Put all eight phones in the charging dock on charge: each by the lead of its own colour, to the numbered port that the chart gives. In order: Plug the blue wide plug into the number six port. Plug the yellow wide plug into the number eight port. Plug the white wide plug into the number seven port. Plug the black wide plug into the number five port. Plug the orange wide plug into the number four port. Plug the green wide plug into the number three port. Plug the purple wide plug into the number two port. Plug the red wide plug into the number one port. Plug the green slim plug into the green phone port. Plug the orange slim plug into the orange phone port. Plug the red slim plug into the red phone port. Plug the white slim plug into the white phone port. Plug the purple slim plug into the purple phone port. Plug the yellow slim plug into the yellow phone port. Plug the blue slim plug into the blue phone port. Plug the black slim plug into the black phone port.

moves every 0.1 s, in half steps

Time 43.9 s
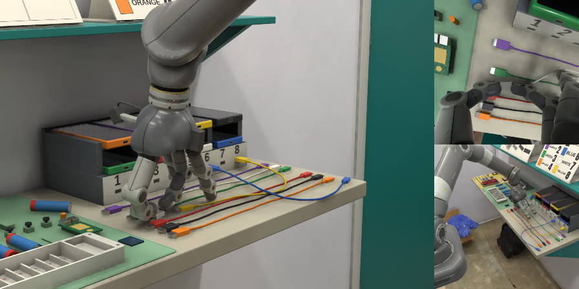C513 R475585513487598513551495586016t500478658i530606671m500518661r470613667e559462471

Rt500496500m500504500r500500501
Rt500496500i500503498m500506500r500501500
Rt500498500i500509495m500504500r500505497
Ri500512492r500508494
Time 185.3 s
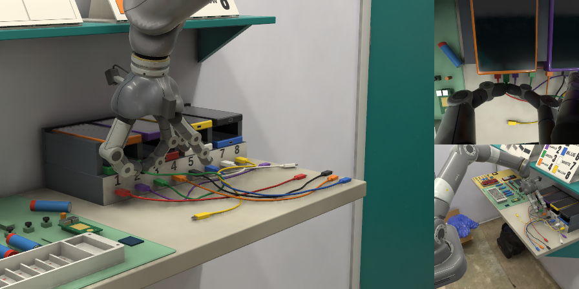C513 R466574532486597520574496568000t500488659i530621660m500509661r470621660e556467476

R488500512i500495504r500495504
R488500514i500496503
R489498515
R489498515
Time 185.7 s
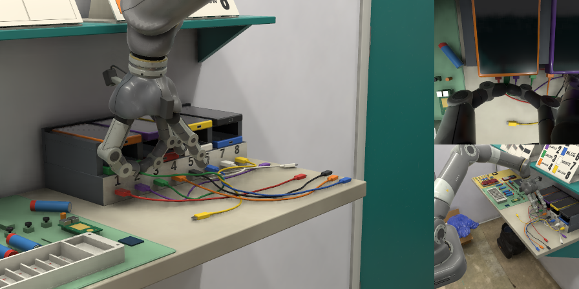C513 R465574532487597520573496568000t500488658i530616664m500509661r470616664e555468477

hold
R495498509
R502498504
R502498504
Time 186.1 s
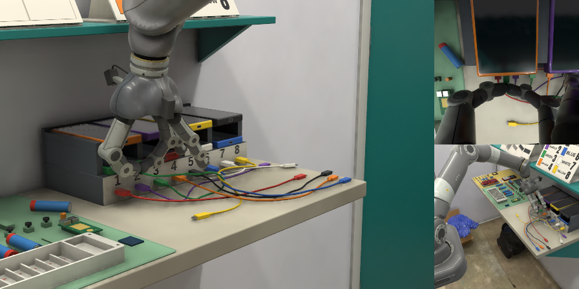C513 R466574532486597520574496568000t500488659i530616664m500509661r470616664e556467476

hold
hold
R501498502
Rt500501499i500502499m500498498r500502499
R504498498t500497499i500506495m500503499r500506495
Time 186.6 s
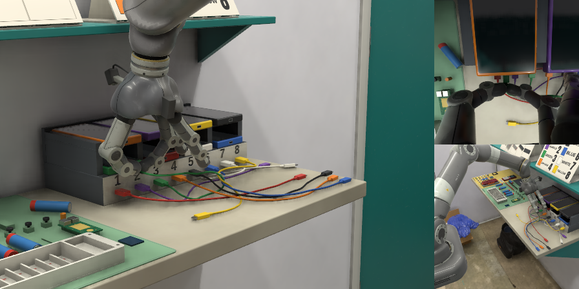C513 R466574532486597520574496568000t500488659i530616664m500509661r470616664e556467476

R507494495t500495499i500508494m500506499r500507494
R517478484t500495499m500506500
R532460478500502500500
R555452485500514500500m500502500r500505496
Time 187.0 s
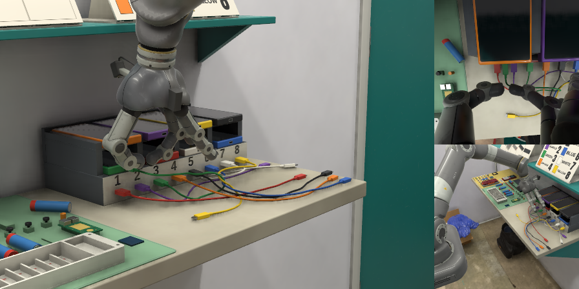C513 R470569529486597521574497567008t500483658i530624658m500515660r470620661e559461473

R575458503500530500500i500501499
R590480538501548497500r500504496
R600502566501564497500
R601516578501568497500r500501499
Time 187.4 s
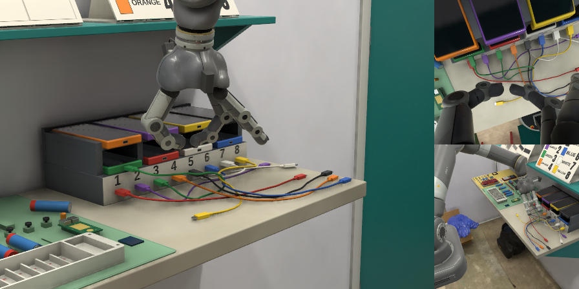C513 R489564537493597525593497537010t500482657i530625657m500515660r470624657e565453468

R601520578501566497500
R599524577503564497500e491510519
R595526575503560497500e487514525
R594530573501556497500
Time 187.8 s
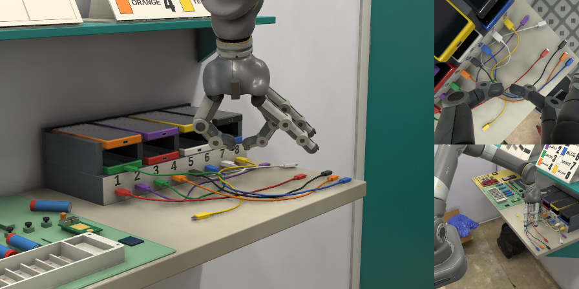C513 R511569554507596526599496489010t500482658i530625657m500515660r470625657e564454471

R592532572501554497500
R586530568501550497500
R578530560501544497500
R559522546502534499500
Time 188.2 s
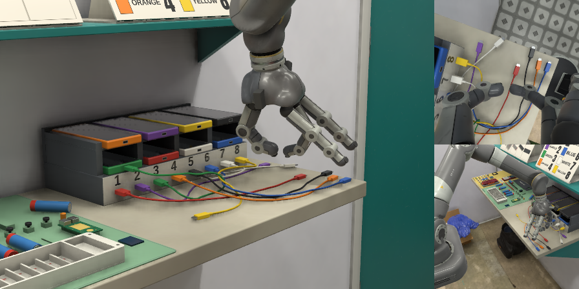C513 R530576569517596521587495452010t500482658i530625657m500515660r470625657e560459480

R539514529502522499500
R519506514500510500500
R506502504
hold
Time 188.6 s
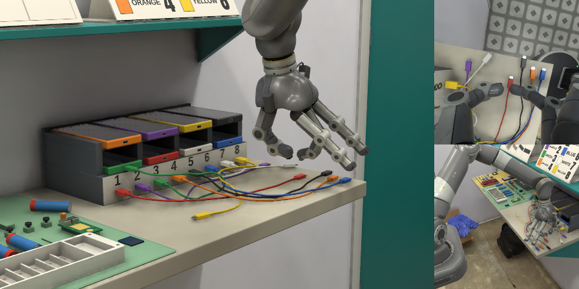C513 R536578573519596520582495443010t500482658i530625657m500516660r470625657e559461483

R500500500
hold
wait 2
R515502494
R530504485
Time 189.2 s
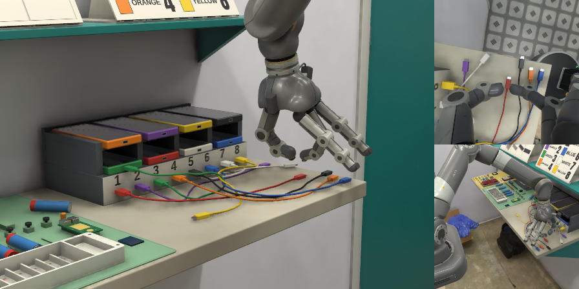C513 R538579572520596520582495443010t500482658i530625657m500515660r470625657e559460482

R542504476
R550506470
R551510472501500497500
R542514476
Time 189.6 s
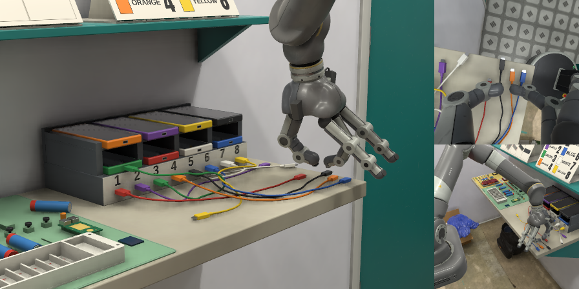C513 R548580566520596520582495443010t500482658i530625657m500515660r470625657e562456477

R524522485
R507526495
R501526502
R499522503
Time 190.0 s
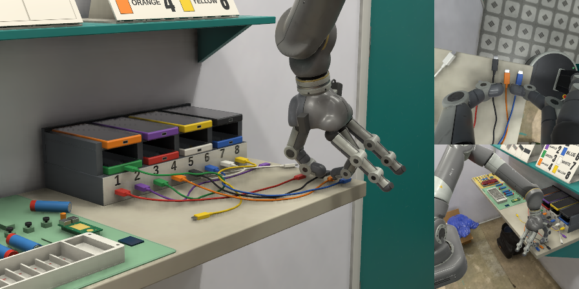C513 R550586565520596520582495443010t500482658i530625657m500516660r470625657e561458477

R501512502
R503504503
hold
hold
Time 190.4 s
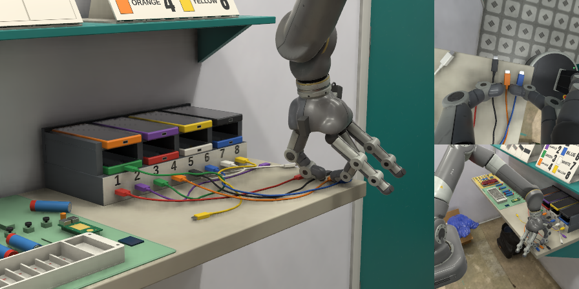C513 R551587565520596520582495443009t500482658i530625657m500515659r470625657e560459478

hold
Rt500505501m500496501
R503502503
Rt500505500m500496500
Rt500501499m500499499
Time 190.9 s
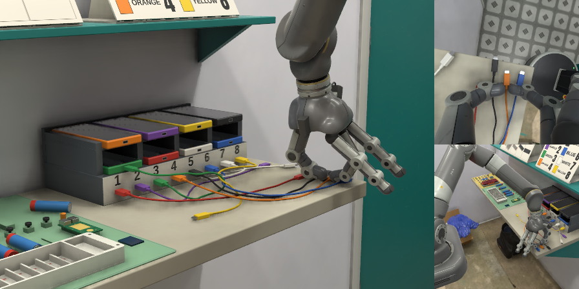C513 R551587565520596520582495443005t500485659i530625657m500513660r470625657e560459478

Rt500502498i500496504m500495498r500496504
Ri500493506r500493506
Rt500503498i500493506m500495498r500493506
R501502502i500493505r500493505
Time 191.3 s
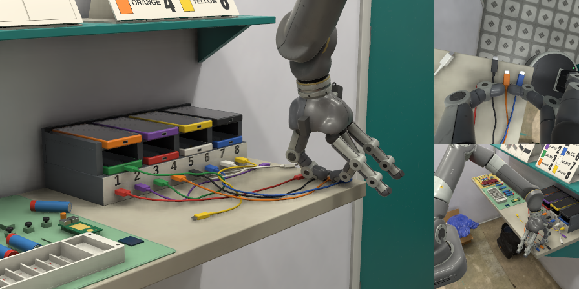C513 R551587565520596520582495443005t500485658i530619662m500513660r470619662e560459478

Ri500493505r500493505
Ri500493505r500493505
Ri500492505r500493505
Rt500504498i500495503m500494497
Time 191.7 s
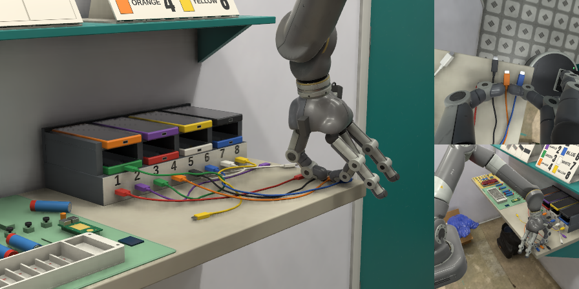C513 R551587565520596520582494443005t500485658i530612667m500513660r470612667e560459478

R501496502t500508496i500496502m500488494
R500486500t500511493i500496503m500482489r500497502
R497464497500496500500t500512492i500493504m500481488r500496502
R488446492500486500500t500513492i500492504r500495503
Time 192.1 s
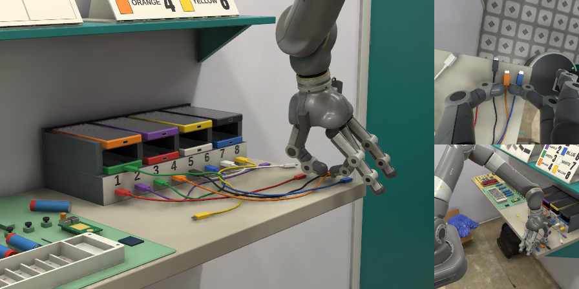C513 R550583565520596520583494444004t500485659i530604672m500512660r470606671e562456477

R463440479500462500500i500494503r500495503
R437444464500440500500i500494503r500494503
R422446455500428500500r500496502
R416450451500426500500
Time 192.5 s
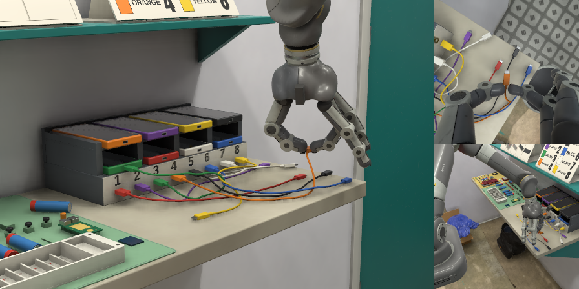C513 R538570558510596527598495482004t500485659i530597675m500512660r470600674e570446470

R406460449500434500500i500498501r500497501
R396470445500442500500
R390484441500452500500r500497501
R392494440500462500500
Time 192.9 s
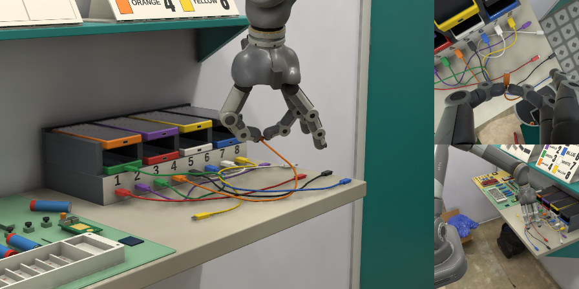C513 R515563546498596529596494528004t500485659i530595676m500512660r470596676e574443466

R392498442500468500500
R390500443499470503500
R390500443499470503500e476528504
R392500446499472503500
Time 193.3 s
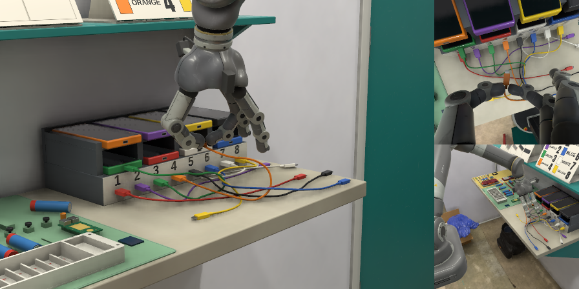C513 R490563532491596527586494551004t500485659i530595676m500512660r470596676e568450465

R397498464499476503500
R407496486499480503500
R431496506499488503500
R458496518
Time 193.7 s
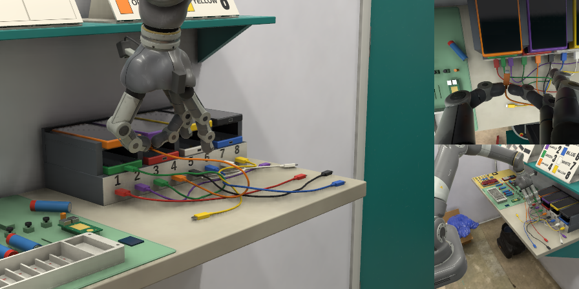C513 R470562528487596525577494563004t500485659i530595676m500512660r470596676e561459469

R480496515
R494498507
R499498503
hold
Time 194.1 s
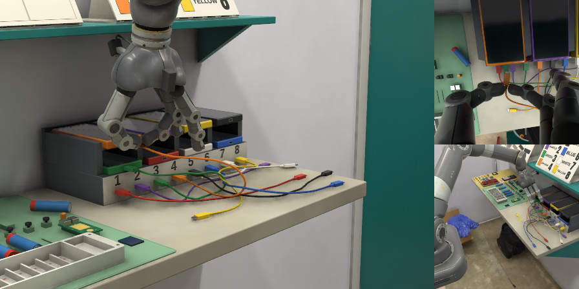C513 R467562529486596525577495563004t500485659i530595676m500512660r470596676e560461471

hold
hold
R500500500500498500500
hold
hold
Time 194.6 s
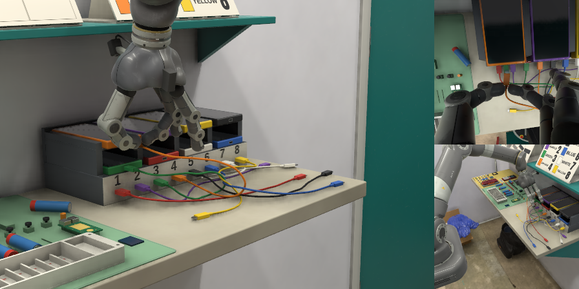C513 R467562530486596525577495564004t500485659i530595676m500512660r470596676e560461471

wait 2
R498500505498500501500
R493500509497500503500
R491500510497500503500
R493500505
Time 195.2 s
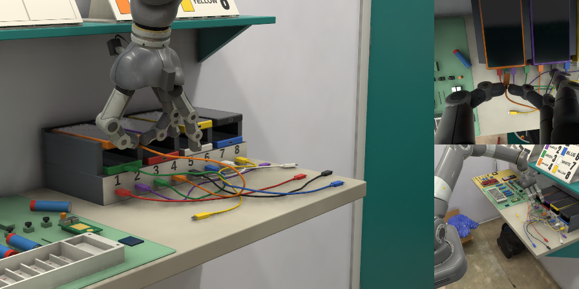C513 R466562531485596524577497564004t500485659i530595676m500512660r470596676e559461473

R495500504
R495500504
R494498507
R494498507
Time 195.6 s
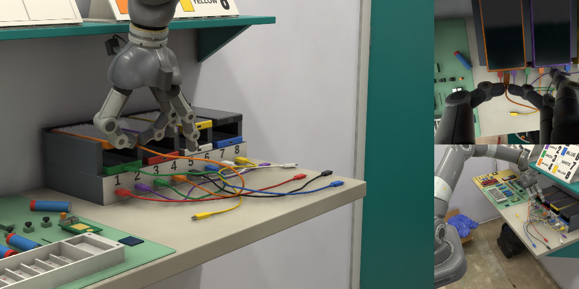C513 R465562532485596523577497564004t500485659i530595676m500512660r470596676e559462474

R492500508
R492500508
R493500509
hold
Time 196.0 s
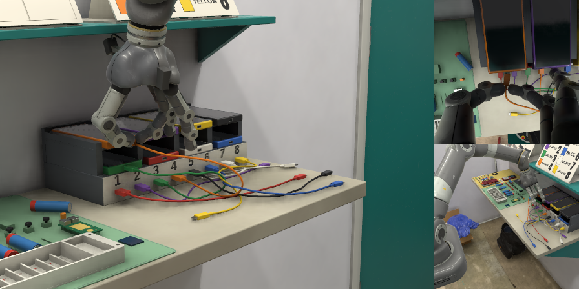C513 R464562532485596523577497564004t500485659i530595676m500513660r470596676e558463475

hold
hold
R496500511
hold
hold
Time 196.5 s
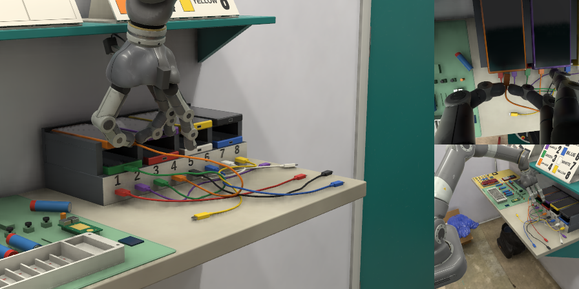C513 R464562532484596523577497564004t500485659i530595676m500513660r470596676e558463475

hold
R497500514
R498500516
hold
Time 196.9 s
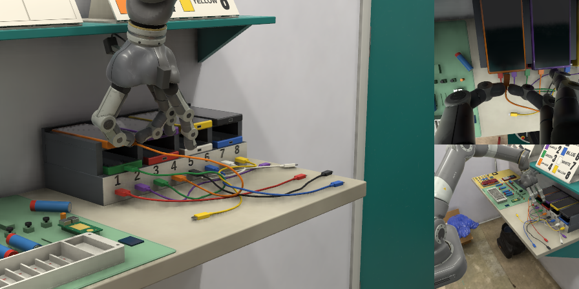C513 R464561532484596523577497564004t500485659i530595676m500513660r470596676e558462475

R499502513
hold
hold
R501500506t500507496m500490495
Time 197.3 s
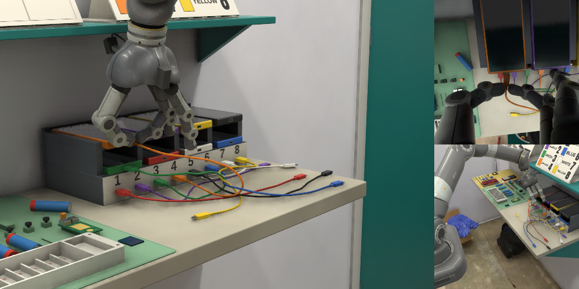C513 R464561532484596523577497564004t500485659i530595676m500513660r470596676e558462475

R502500499t500500501m500499500
Rt500498500m500501500
R504500498t500497500m500503500
R508500494499498498500t500495500m500505500
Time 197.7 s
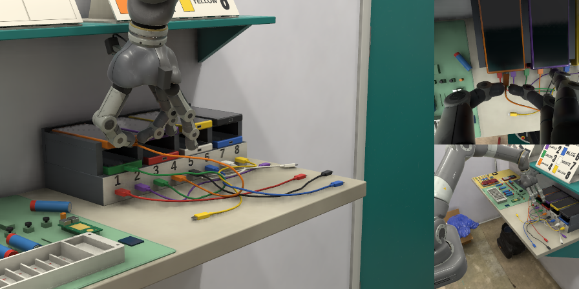C513 R465562532485596523577497564008t500483659i530595676m500514660r470596676e559462474

R512500488497494497500i500508496m500505500r500508496
R511506491496492495500t500497499i500517491m500503500r500518490
R508514503498494496500i500519489r500520488
R505512507i500516489r500517488
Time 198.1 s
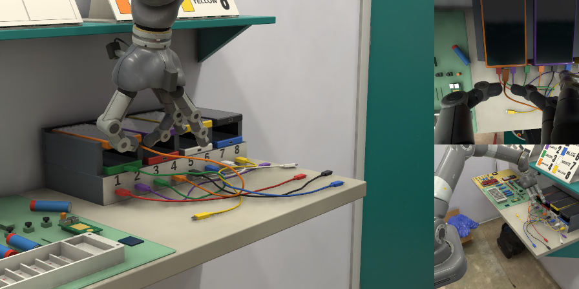C513 R467564531486597521574496567015t500480658i530612667m500518660r470614666e559461475

Ri500512491r500512491
Ri500510492r500508494
Rr500504496
Rt500504500i500503497m500495500r500502498
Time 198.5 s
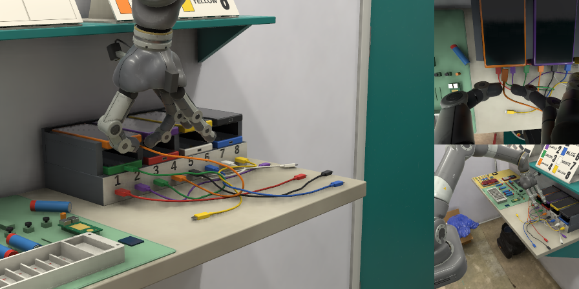C513 R467564531486597521574496567015t500480658i530623658m500518660r470622659e559461475

R500500500t500505500
Rt500505500m500495500r500503497
R500500500499500498500t500504500m500494500
Rt500504500m500495500
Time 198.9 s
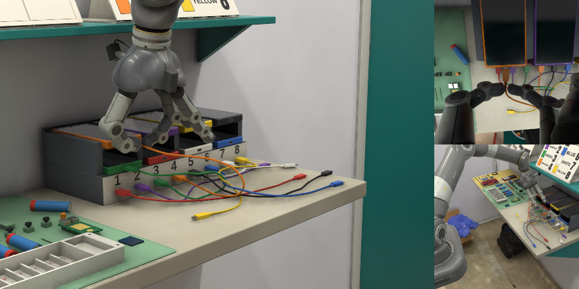C513 R467564531487597520574496567002t500485658i530624657m500511661r470621660e559461475

Rt500504500m500494500
Rt500504500m500494500
Rt500505499m500494499
Rt500503499
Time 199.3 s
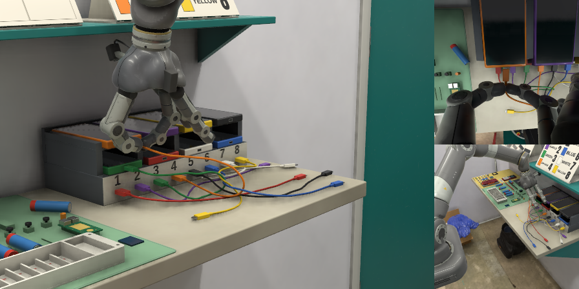C513 R467564531487597520574496567000t500487659i530624657m500508662r470620661e559461475

R497498503t500503498i500498502m500495497r500503497
R492496508i500495504r500501499
R491494510i500494505r500501499
R488494512i500494505r500501499
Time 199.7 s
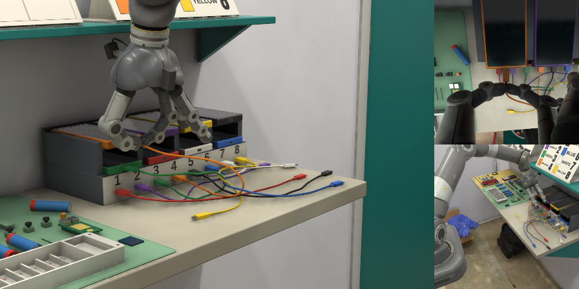C513 R467563531487597520574496568000t500487659i530620661m500508661r470619662e558462476

R487498514r500501499
R489502515i500497502
R490500513
R488498514
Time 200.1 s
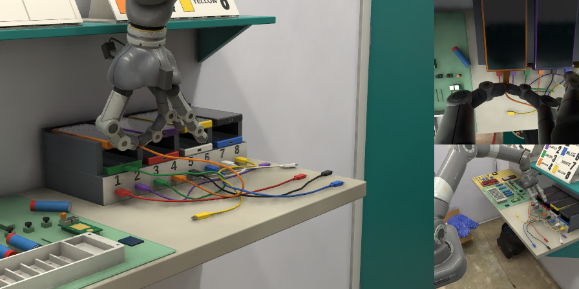C513 R465563532487597520573496568000t500487659i530615664m500508661r470616664e558463477

hold
hold
R497498508
R502498504
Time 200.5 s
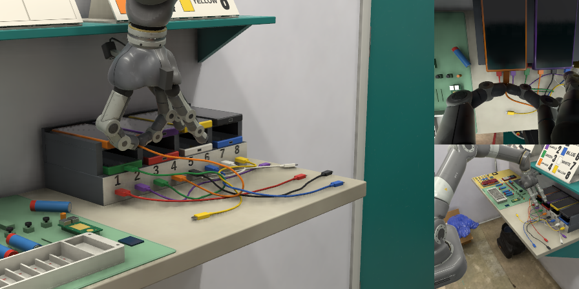C513 R466563532487597520574496568000t500487659i530616664m500508661r470616664e558463477

R502498504
hold
R499500503
hold
Rr500504496
R501500502t500501499i500502499m500498498r500505496
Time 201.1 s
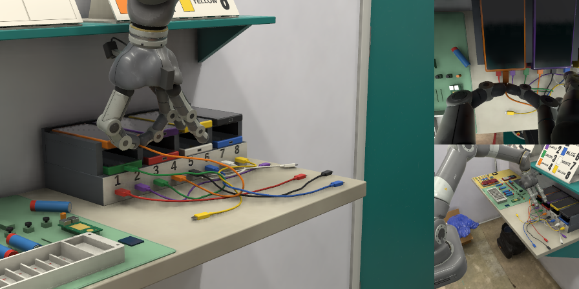C513 R466563532487597520574496567000t500487659i530616664m500508661r470616664e558462477

R502498499t500498499i500506495m500503499
R503498497t500496499i500508494m500507499
R508496492t500496499m500508499r500505495
R524494479i500504497m500505500r500504496
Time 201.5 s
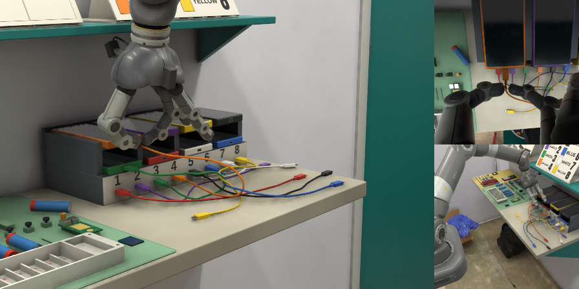C513 R467562532487597520574496567006t500484658i530624658m500514660r470621660e559461476

R541494465m500502500r500504496
R567494458500510500500r500503497
R586494467500524500500
R601502502502548499500
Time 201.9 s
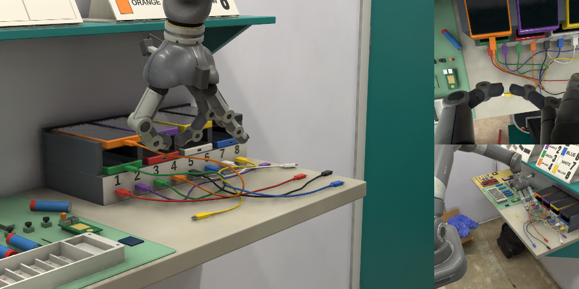C513 R481561524488597521579497561009t500483657i530625657m500515660r470619662e567451466

R613508541501570497500r500503497
R614516558501576497500r500503497
R613520560501576497500r500506494e501500493
R611524557503574497500e496506500
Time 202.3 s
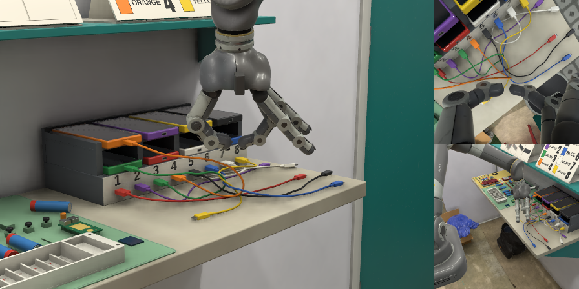C513 R509565536503597525600496503009t500483658i530624657m500515660r470618663e571448462

R610530557503570497500
R605536557501564497500
R602536556501560497500
R596536550500556496500
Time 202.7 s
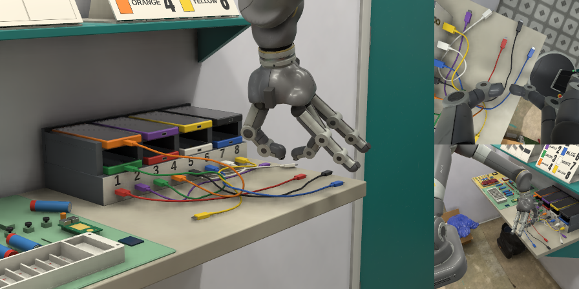C513 R533573548516596522589496455009t500483658i530624657m500515660r470619662e568451464

R587534545501552497500
R565526535501538497500
R544516522501524497500
R522508510502512499500
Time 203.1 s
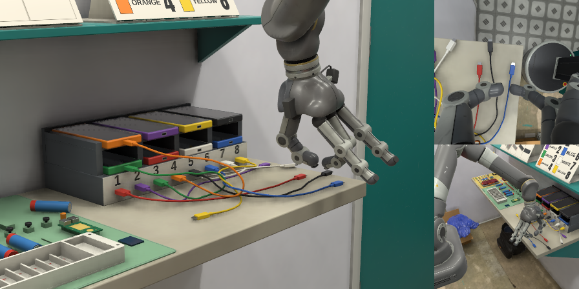C513 R546578555522596517574495433009t500483658i530624657m500515660r470619662e564454470

R508504503500504500500
hold
hold
hold
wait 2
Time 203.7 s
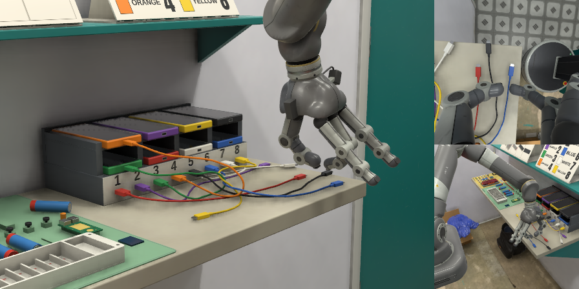C513 R546578555522596517574495433009t500483658i530624657m500515660r470619662e564455470

R487502516
R473504533
R460508548500498500500
R453510553
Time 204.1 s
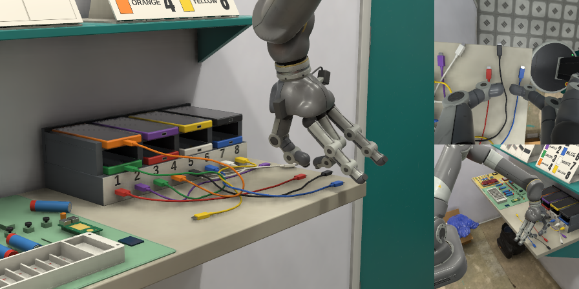C513 R540579562522596517574495433009t500483658i530624657m500515660r470619662e561459475

R464518542
R480526524
R493528509
R499526503
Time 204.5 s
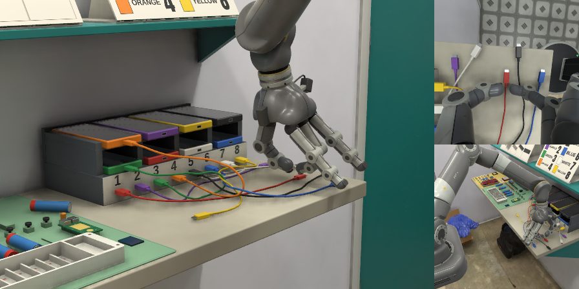C513 R535584568523596517574494433009t500483658i530624657m500515660r470619662e557465481

R500518500
R500510500
hold
hold
Rt500504500m500496500
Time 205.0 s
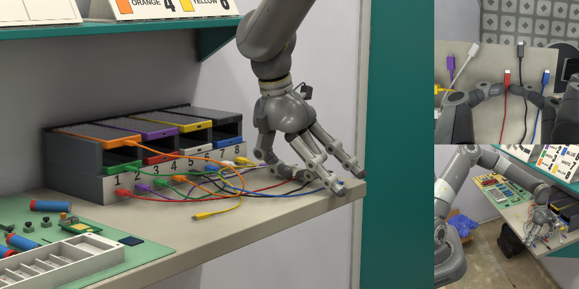C513 R535587568522596517574495433009t500483657i530624657m500515660r470619662e556467482

R501500502t500505500m500495500
Rm500495500
Rt500499500m500499499
Rt500501499i500498501m500496497r500504496
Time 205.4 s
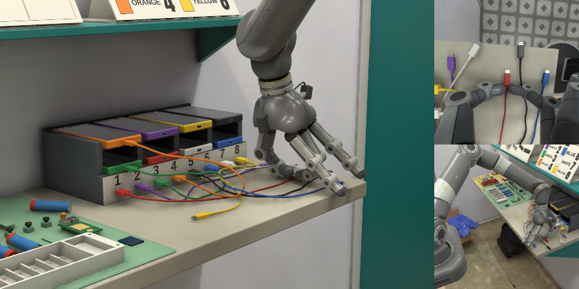C513 R535587568522596517574495433005t500485658i530624657m500513661r470619662e556467482

Ri500495504m500495497r500501499
Rt500502499i500494505r500498501
Ri500496503r500498502
hold
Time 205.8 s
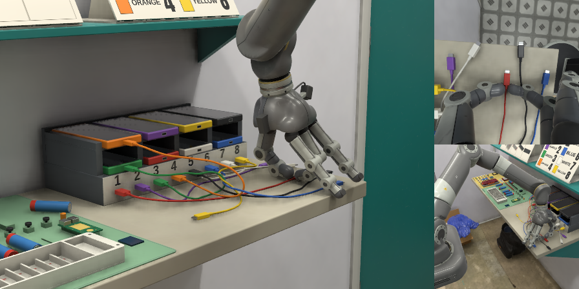C513 R535587568522596517574495433005t500485658i530614666m500513660r470614666e556467482

Ri500500499r500500499
Rt500503498m500494497
R500494500t500507496m500488494
R500484500502498499500t500511494i500503498m500483490r500499500
